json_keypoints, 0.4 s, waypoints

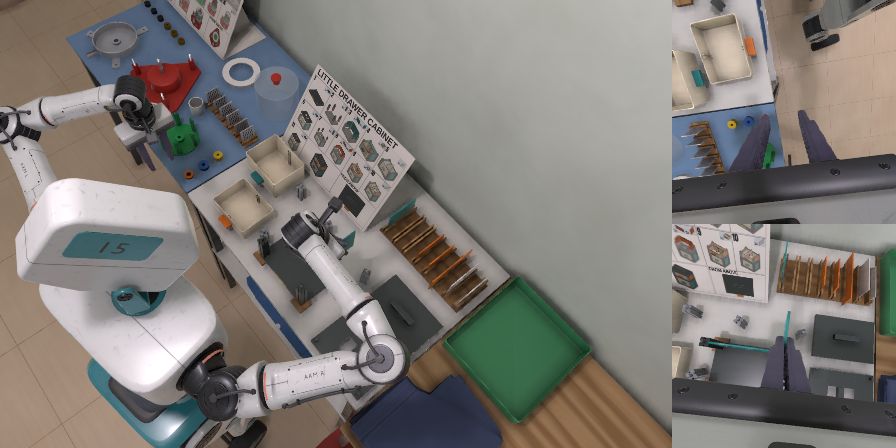R 482 -169 236, 46 -8 -88, -18 -98 -1, 3. L 350 340 247, 0 0 -100, -98 18 0, 44. Base. Camera 30 -464 1402, 37 26 -89, 65 -76 5
{"right": {"points": [426.0, -159.1, 342.1, 483.6, -157.5, 236.3, 479.5, -179.9, 236.1]}, "left": {"points": [349.7, 340.2, 366.7, 318.1, 345.8, 246.7, 381.1, 334.0, 246.6]}, "base": [0.0, 0.0, 0.000]}

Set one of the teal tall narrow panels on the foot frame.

{"right": {"points": [371.9, -143.6, 317.1, 427.3, -143.7, 210.2, 423.7, -163.4, 210.2]}, "left": {"points": [349.5, 340.0, 366.7, 318.0, 345.8, 246.7, 381.0, 334.0, 246.7]}}
